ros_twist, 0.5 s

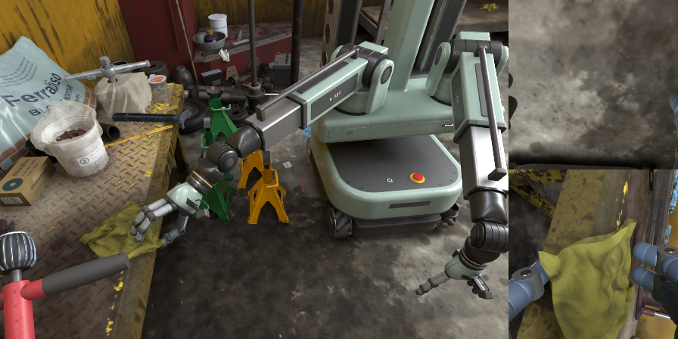R 498 -771 453, 56 -70 -44, 27 -35 90, 66, tips 0 -42 145, 12 41 147, -12 41 147. L 566 -18 196, 0 0 -100, 0 -100 0, 126, tips 0 75 145, 12 -74 147, -12 -74 147. Camera 916 -546 1024, -73 3 -68, 8 100 -4

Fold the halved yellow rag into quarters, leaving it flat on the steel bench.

right_twist: {linear: {x: 0.000, y: 0.007, z: 0.011}, angular: {x: 0.00, y: 0.00, z: 0.00}}
right_gripper: {position: 0.056}
right_thumb: {thumb_x: 0.000, thumb_y: 0.010, thumb_z: 0.000}
right_index: {index_x: 0.000, index_y: -0.011, index_z: 0.000}
right_middle: {middle_x: 0.000, middle_y: -0.011, middle_z: 0.000}
left_twist: {linear: {x: 0.000, y: 0.000, z: 0.000}, angular: {x: 0.00, y: 0.00, z: 0.00}}
left_gripper: {position: 0.126}
left_thumb: {thumb_x: 0.000, thumb_y: 0.000, thumb_z: 0.000}
left_index: {index_x: 0.000, index_y: 0.000, index_z: 0.000}
left_middle: {middle_x: 0.000, middle_y: 0.000, middle_z: 0.000}
